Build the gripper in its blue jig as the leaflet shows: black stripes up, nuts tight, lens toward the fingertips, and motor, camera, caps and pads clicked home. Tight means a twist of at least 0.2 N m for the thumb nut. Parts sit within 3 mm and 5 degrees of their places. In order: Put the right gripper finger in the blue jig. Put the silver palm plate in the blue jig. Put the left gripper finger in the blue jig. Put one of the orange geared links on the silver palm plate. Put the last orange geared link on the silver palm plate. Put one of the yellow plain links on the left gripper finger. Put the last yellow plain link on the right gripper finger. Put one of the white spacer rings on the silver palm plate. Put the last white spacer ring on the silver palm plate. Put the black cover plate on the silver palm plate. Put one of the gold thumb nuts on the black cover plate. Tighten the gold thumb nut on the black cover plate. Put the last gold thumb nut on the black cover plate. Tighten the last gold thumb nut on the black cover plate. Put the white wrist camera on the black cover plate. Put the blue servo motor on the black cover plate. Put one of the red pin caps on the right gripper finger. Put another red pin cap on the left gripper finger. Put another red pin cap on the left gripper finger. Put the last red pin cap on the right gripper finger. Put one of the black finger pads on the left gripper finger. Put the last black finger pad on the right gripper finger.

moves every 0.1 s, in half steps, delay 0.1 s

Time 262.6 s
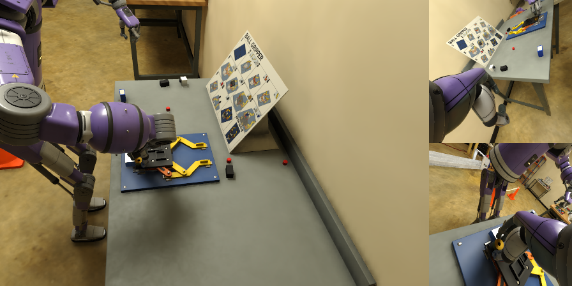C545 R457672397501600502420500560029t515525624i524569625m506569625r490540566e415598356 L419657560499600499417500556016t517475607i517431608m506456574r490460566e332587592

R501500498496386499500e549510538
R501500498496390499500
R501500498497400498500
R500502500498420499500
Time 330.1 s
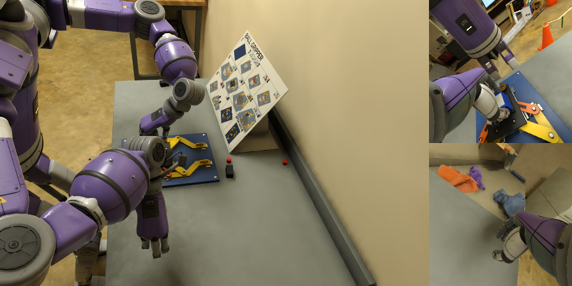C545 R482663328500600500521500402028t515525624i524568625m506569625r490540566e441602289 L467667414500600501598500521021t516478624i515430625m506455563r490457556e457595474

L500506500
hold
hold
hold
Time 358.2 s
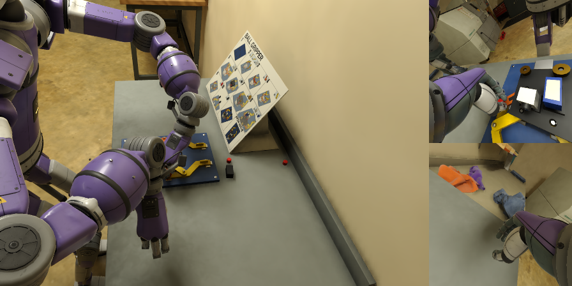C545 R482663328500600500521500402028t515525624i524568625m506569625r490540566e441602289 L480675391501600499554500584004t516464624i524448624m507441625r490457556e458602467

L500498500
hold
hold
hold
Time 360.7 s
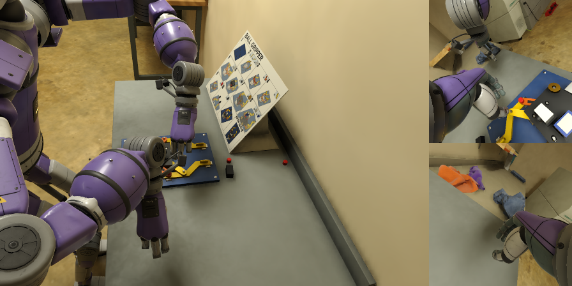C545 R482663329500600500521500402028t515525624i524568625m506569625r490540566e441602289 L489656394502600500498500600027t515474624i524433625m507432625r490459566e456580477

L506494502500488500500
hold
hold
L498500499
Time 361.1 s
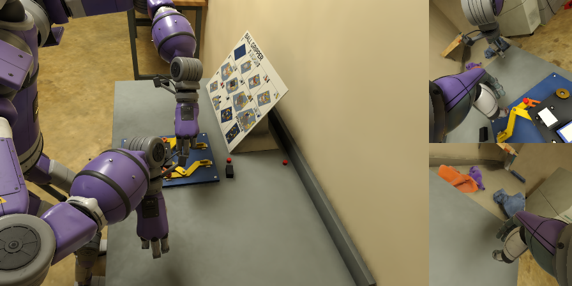C545 R482663328500600500521500402028t515525624i524568625m506569625r490540566e441602289 L490654395501600500487500599027t515474624i524433625m507432625r490459566e456576478

hold
L499498497498502499500
L499496494496502499500
L498492489492500502500e500500500
L500488483486500503500e500498500
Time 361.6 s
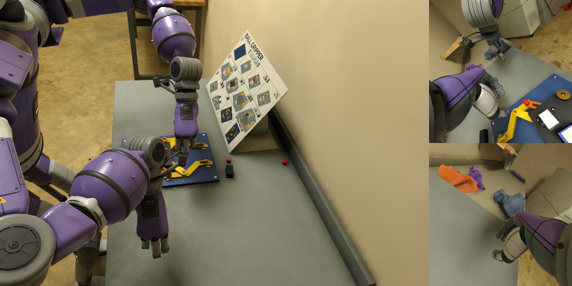C545 R482663329500600500521500402028t515525624i524568625m506569625r490540566e441602289 L490653393501600497488503599027t515474624i524433625m507432625r490459566e455576478

L501484477483500500500e500500500
L502480472480500501500e500502500
L507472468476498500500e500502500
L513468466472494498500e499502502
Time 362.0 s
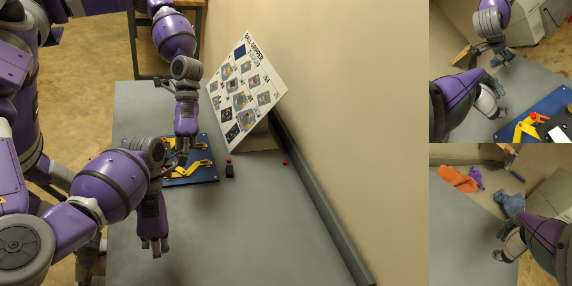C545 R482663328500600500521500402028t515525624i524568625m506569625r490540566e441602289 L491648386501598481488519597027t515474624i524433625m507432625r490459566e456576478

L520466467472490495500e499502502
L527464470473486494500e499504504
L537466477474482492500e501504503
L544466484476478493500e500500500
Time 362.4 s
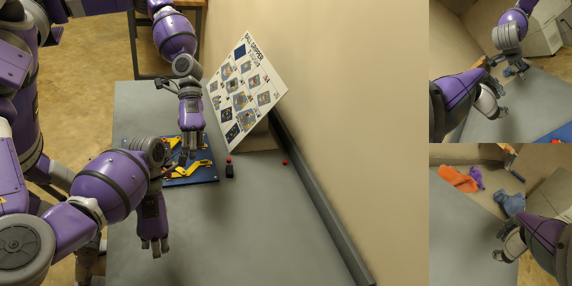C545 R482664329499600500521500402028t515525624i524568625m506569625r490540566e441602289 L496641380506593464481536591027t515474624i524433625m507432625r490459566e455577478

L551470493481472492500e499502502
L557478502486468493500e499506504
L559488513492466494500
L558496522498466496500
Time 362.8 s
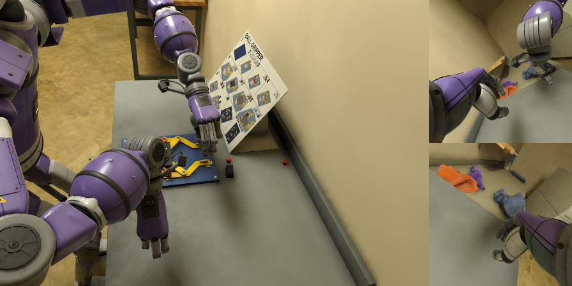C545 R482664329500600500521500402028t515525624i524568625m506569625r490540566e441602289 L508635379520587456465549580027t515474624i524433625m507432625r490459566e455577478

L552506530504466501500e499502502
L542518538511468505500e499502502
L535530548518468510500e498506506
L522536546519474511500e499506504
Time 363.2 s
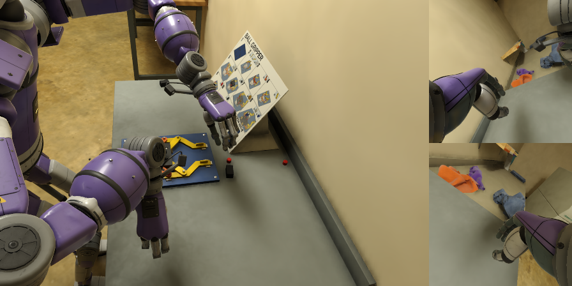C545 R482663328500600500521500402028t515525624i524568625m506569625r490540566e441602289 L519637387529590466445544571027t515474624i524433625m507432625r490459566e455577478

L509536544522478515500e499502502
L499534540522484517500e499500502
L490536537520488521500e500500500
L482536534517492521500e500500500
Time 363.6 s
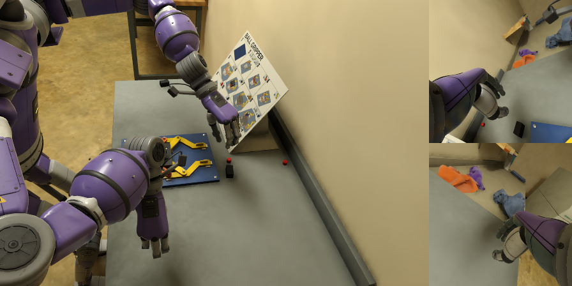C545 R482664328500600500521500402028t515525624i524568625m506569625r490540566e441602289 L520646397521597485431526567027t515474624i524433625m507432625r490459566e455577479

L479526527517496518500e500496500
L475526522514498519500e501498498
L477520516510500517500e501500498
L482512512508502513500e500500500
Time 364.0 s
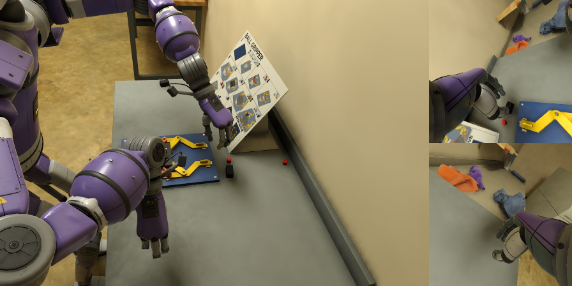C545 R482663329500600500521500402028t515525624i524568625m506569625r490540566e441602289 L514652403507600496426508567027t515474624i524433625m507432625r490459566e455578479

L486510507507502512500
L491506503
hold
L499500502
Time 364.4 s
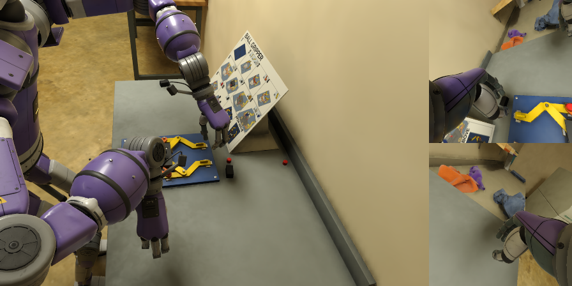C545 R482663328500600500521500402028t515525624i524568625m506569625r490540566e441602289 L511654404500600499427501568027t515474624i524433625m507432625r490459566e455577479

hold
hold
L509500504500494500500
L522504510500486500500
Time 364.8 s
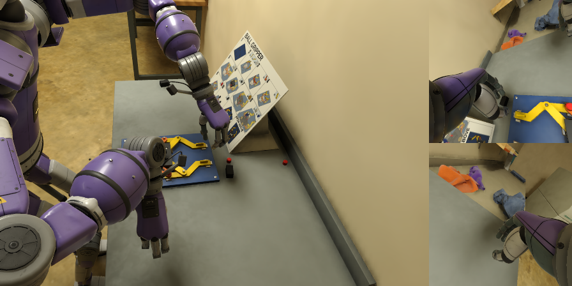C545 R482663328500600500521500402028t515525624i524568625m506569625r490540566e441602289 L511653405500600499426501567027t515474624i524433625m507432625r490459566e455577479

L535520516500478500500
L544538520500470500500
L549554524502464501500
L551562527500464500500
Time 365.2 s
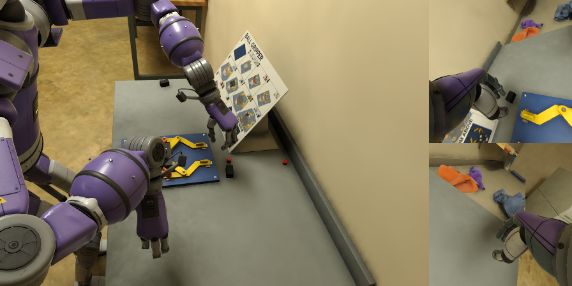C545 R482663329500600500521500402028t515525624i524568625m506569625r490540566e441602289 L520659409500600500415500552027t515474624i524433625m507432625r490459566e456581477

L544558525501468498500e507538471
L531548518501474498500e506530473
L520536509501484498500
L511528505
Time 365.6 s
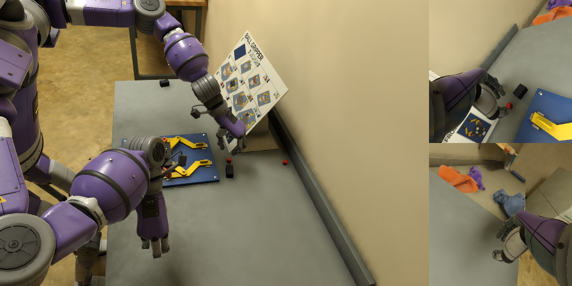C545 R482663328500600500521500402028t515525624i524568625m506569625r490540566e441602289 L528671414499600500405499532027t515474624i524433625m507432625r490459566e458589471

L504512501498498499500
hold
hold
hold
hold
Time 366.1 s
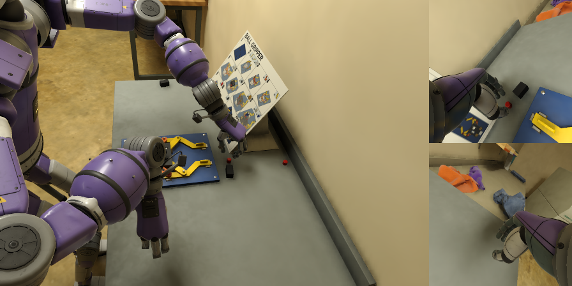C545 R482663329500600500521500402028t515525624i524568625m506569625r490540566e441602289 L529674414500600499405500531027t515474624i524433625m507432625r490459566e458592470

L503514499
L504528498501500498500
L502532497
L502524497
